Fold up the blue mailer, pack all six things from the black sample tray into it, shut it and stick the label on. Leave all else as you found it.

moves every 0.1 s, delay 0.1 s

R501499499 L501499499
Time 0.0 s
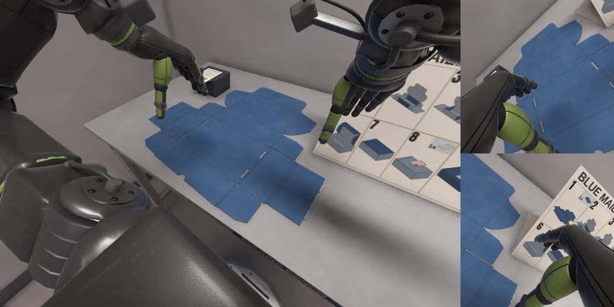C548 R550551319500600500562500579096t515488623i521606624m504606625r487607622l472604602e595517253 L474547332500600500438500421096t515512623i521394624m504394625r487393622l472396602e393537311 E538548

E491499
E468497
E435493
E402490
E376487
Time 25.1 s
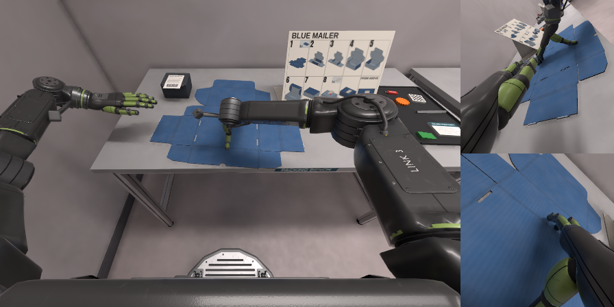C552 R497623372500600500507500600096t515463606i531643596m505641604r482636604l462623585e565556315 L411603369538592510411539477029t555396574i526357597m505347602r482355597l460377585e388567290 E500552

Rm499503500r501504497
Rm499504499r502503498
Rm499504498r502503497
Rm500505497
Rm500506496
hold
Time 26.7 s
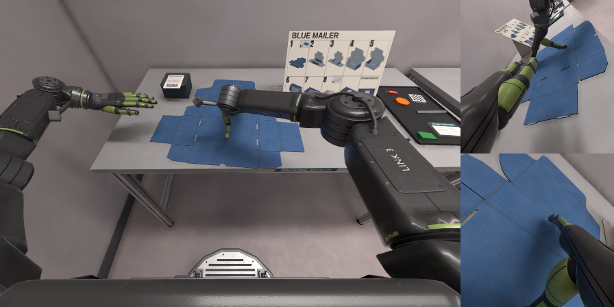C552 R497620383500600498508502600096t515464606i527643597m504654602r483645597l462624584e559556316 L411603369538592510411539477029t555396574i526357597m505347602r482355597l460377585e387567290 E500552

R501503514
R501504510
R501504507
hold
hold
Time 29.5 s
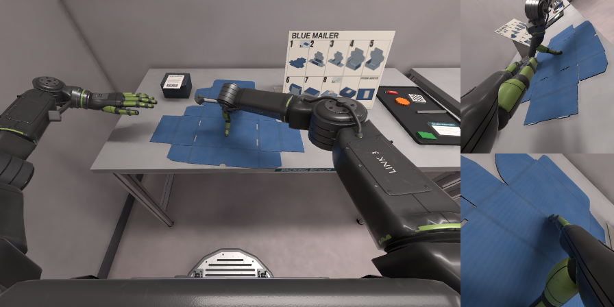C552 R497624389500600497508503600096t515463606i527643597m505654602r483645597l462624584e553559316 L411603369538592510411539477029t555396574i526357597m505347602r482355597l460377585e388567290 E500552

R502502483500499500500m498499501
R502502482
R502503482499499500500
R502502482m503499501
R502502482500498500500m505499500
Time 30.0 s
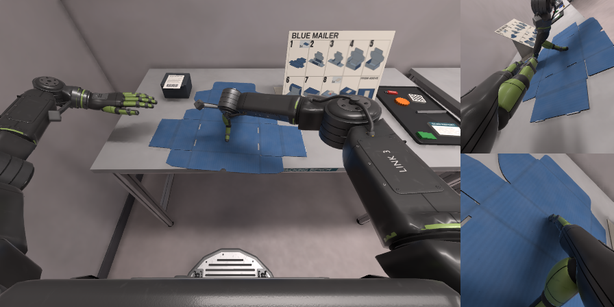C552 R497624381500600497507503600096t515463606i527643597m502655601r483645597l462624584e559557316 L411603369538592510411539477029t555396574i526357597m505347602r482355597l460377585e387567290 E500552

R502502482m506500499
R502501482m505498502
R502502482500499500500m501496504
R502502482500498500500m497496505
R502502482m493495507
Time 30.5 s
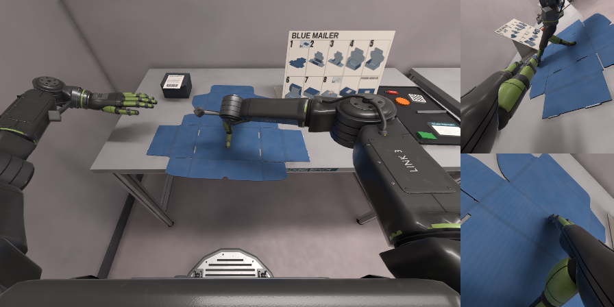C552 R497624372500600497504503600096t515463606i527643597m508654600r483645597l461624584e565556315 L411603369538592510411539477029t555396574i526357597m505347602r482355597l460377585e387567290 E500552

R502502482500499500500m491494508
R502502482500499500500m491492508
R503503482500499500500m493495505
R503503481499499500500m499500499
R502503481499499500500m506502497
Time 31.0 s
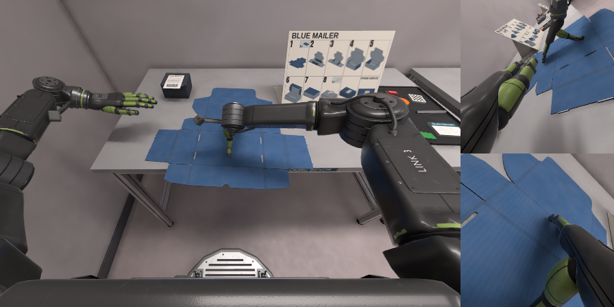C552 R498623364500600498502502600096t515463606i527643597m498652603r483645597l461624584e569556315 L411603369538592510411539477029t555396574i526357597m505347602r482355597l460377585e388567290 E500552

R502502482499499500500
R502502482m511498502
R502501483500499500500m512496504
R502501486500498500500m510494507
R501502489m504494507
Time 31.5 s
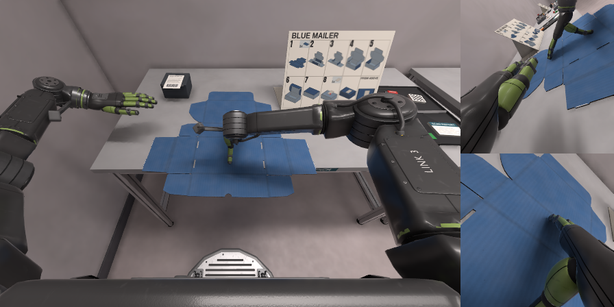C552 R498624355500600497500503600096t515463606i527643597m508655600r483645597l461624584e572555314 L411603369538592510411539477029t555396574i526357597m505347602r482355597l460377585e387567290 E500552

R501502492m496495507
Rm488494508
hold
hold
Rm495505492
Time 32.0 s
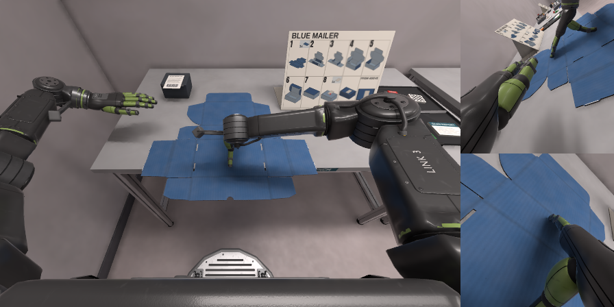C552 R498623353500600497498503600096t514463606i527643597m505653602r483645597l461624584e573555314 L411603369538592510411539477029t555396574i526357597m505347602r482355597l460377585e388567290 E500552

R503502496m496505492
R503502492m496505492
R502501489m501499500
R501501488m503496505
R500499501m503496506
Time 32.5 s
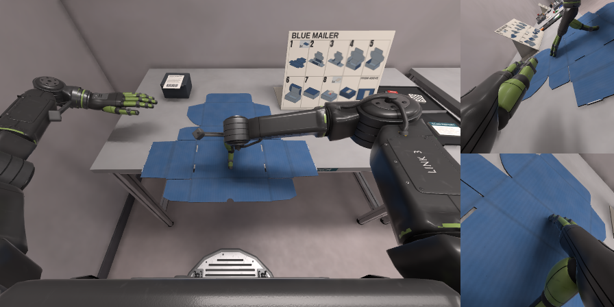C552 R498624350500600496499504600096t515463606i527643597m501658595r483645597l461624584e573555314 L411603369538592510411539477029t555396574i526357597m505347602r482355597l460377585e387567290 E500552

hold
Rm502495507
Rm503494507
Rm504494508
R502498498m504493508
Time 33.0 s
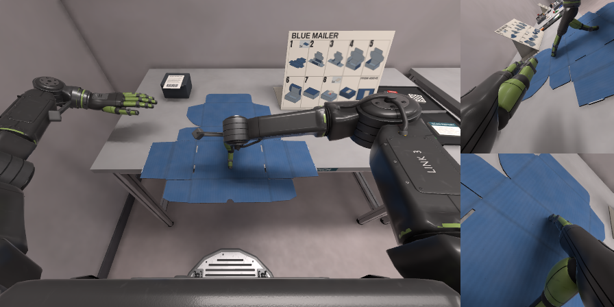C552 R498623351500600497499503600096t515463606i527643597m504654601r483645597l461624584e573555314 L411603369538592510411539477029t555396574i526357597m505347602r482355597l460377585e388567290 E500552

R502489495501499500500
R503482490502499500500m502494505
R506479486502499500500m498501498
R500501501500500500500m497505494
R498510507m497506494
